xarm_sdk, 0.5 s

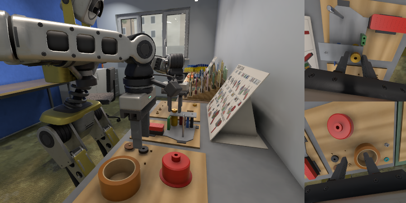R 410 -268 123, 0 0 -100, 1 -100 0, 44. L 438 61 83, 0 -1 -100, -99 11 0, 33. Base. Camera 542 -583 323, -29 91 -30, 95 30 -2
right.set_servo_cartesian([409.9, -267.6, 123.4, 179.9, 0.0, 0.6])
right.set_gripper_position(342)
left.set_servo_cartesian([438.3, 60.6, 83.1, -179.9, -0.4, -96.1])
left.set_gripper_position(259)
base.move(0.0, 0.0, 0.0)

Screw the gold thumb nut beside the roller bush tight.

right.set_servo_cartesian([409.9, -267.5, 123.2, 179.9, 0.0, 0.6])
left.set_servo_cartesian([438.7, 60.1, 83.5, -180.3, -0.3, -89.7])
left.set_gripper_position(0)
